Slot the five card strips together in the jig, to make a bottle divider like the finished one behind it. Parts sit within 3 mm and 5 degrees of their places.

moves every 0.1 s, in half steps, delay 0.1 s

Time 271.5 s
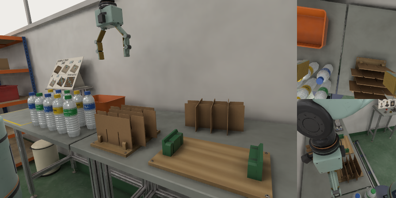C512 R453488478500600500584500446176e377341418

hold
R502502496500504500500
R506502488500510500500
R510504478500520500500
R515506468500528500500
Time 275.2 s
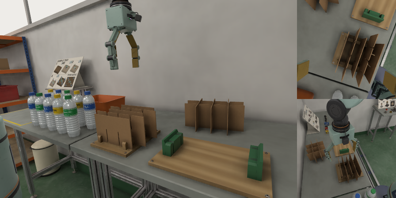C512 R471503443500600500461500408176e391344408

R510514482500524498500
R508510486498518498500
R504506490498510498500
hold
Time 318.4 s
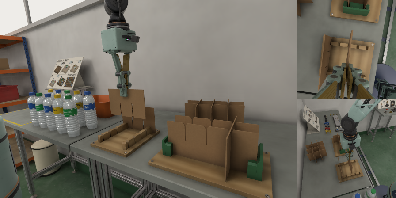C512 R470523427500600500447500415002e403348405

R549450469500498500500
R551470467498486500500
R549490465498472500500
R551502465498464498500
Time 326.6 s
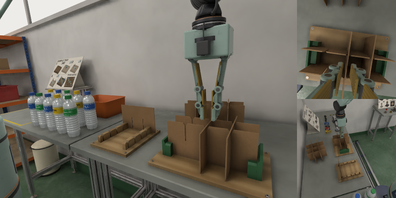C512 R543538373501600500585499447020e452380381

R498496504
R490482516
R477468529500502500500
R463472543500516500500
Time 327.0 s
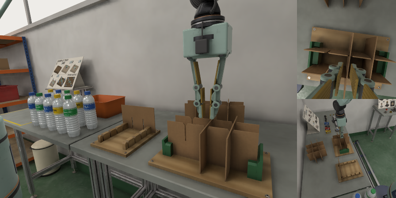C512 R542536375501600500585499447020e451379381

R457490549500530502500
R455500553500538502500
R455500553502538502500
R453500555502538502500
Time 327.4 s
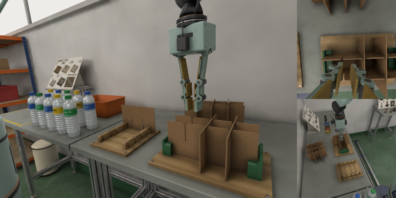C512 R531533387501600500569499427020e443372388

R453500553502538502500
R453500555502540502500
R453498555502540502500
R453500553502538502500
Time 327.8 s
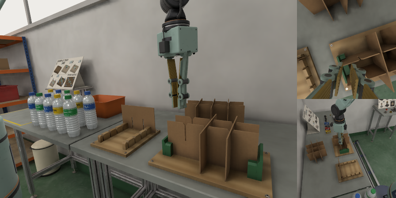C512 R521533398501600500548499412020e439369393

R453502551502538502500
R453500551502538502500
R455500553502538502500
R453502553502538502500
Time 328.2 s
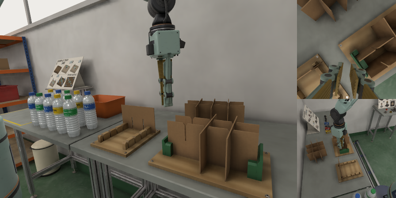C512 R510533409501600500522499402020e433365399

R453502553502538502500
R455500553502538502500
R455500553502538502500
R453498553502538502500
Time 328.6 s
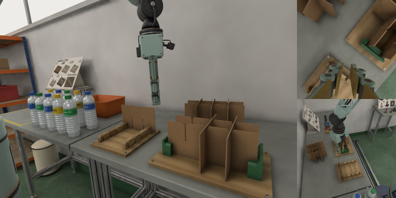C512 R499534423501600499490499401020e427361406

R449496553502538502500
R451498553502538502500
R451502553502538502500
R455504555502538502500
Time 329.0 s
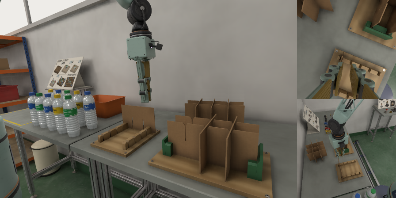C512 R490533433501600499466500406020e422359411

R453502553502536502500
R457508547502522502500
R463518539502508502500
R477532527
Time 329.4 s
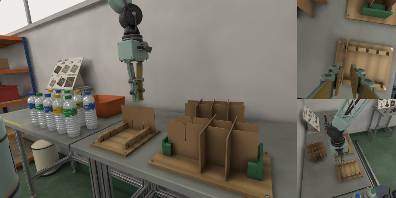C512 R480535444501600499447500415020e417357417

R490540514502500502497
R498540502502500502497
R502536500
R500532500
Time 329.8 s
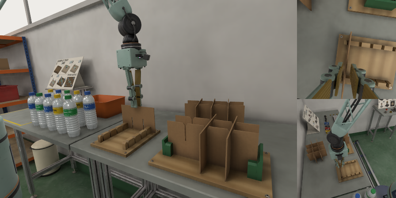C512 R478542447500600499447499415018e421361421

R500530500
R500526500
R500518498
R500510500
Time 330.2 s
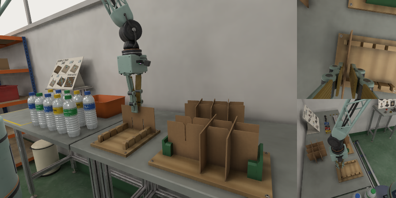C512 R478548447500600499447499415017e425364423

R500502500
hold
hold
R500500500500500500483
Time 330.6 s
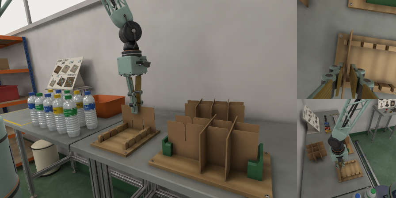C512 R478549447500600499447500415017e426365423

hold
hold
hold
hold
hold
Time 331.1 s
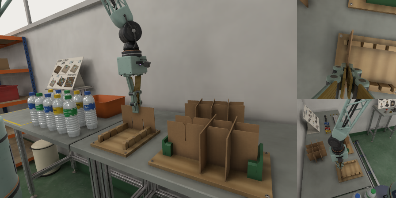C512 R478549447500600499447500415002e426365423

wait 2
R500488500
R500476500
R500458500
R500448500
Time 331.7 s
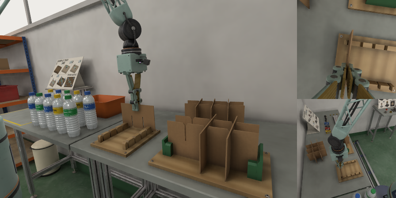C512 R478546447501600500447500415002e424363422

R500442500500500502500
R502442500
R510434492
R518422484
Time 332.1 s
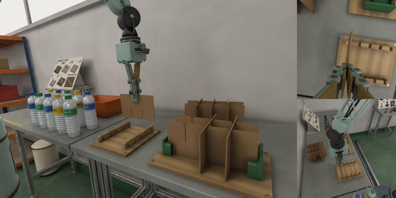C512 R479532447501600500447500415002e414356417

R528420479
R535430477
R545440475
R551450471498498500500
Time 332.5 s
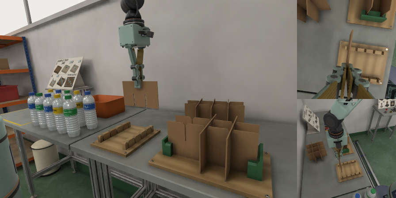C512 R486516442500600500447500415002e409352411

R545472467498486500500
R535494463498472500500
R529504461500464498500
R527502461500464498500
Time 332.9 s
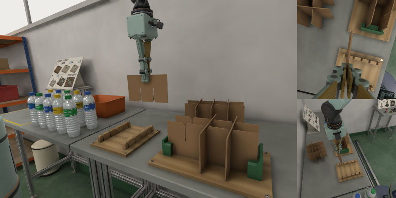C512 R493513435499600500459500409002e411352409

R527500459498464498500
R529500459498464498500
R529500459498466500500
R527500459498466500500
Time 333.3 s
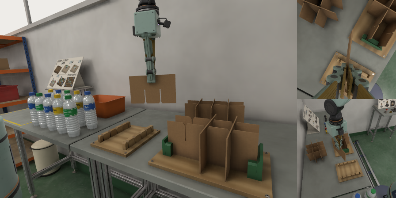C512 R499513426500600501484501401002e415354405

R527500459498464498500
R525500459498464498500
R527500459500466498500
R529502461500466500500
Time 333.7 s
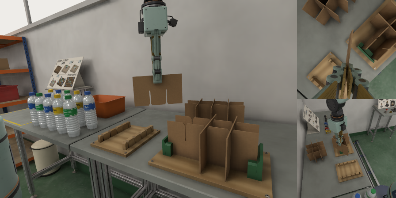C512 R505512416500600500510500401002e418355401

R529502461498464500500
R527500459498464498500
R527498459498466498500
R527498459498466498500
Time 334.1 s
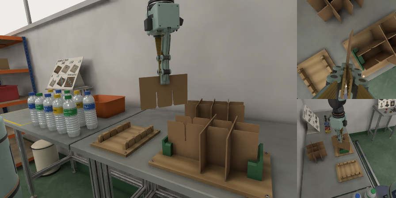C512 R511513407500600501536501407002e422357397

R527500461498464500500
R527500459498464498500
R527500459500466498500
R525502461500466498500
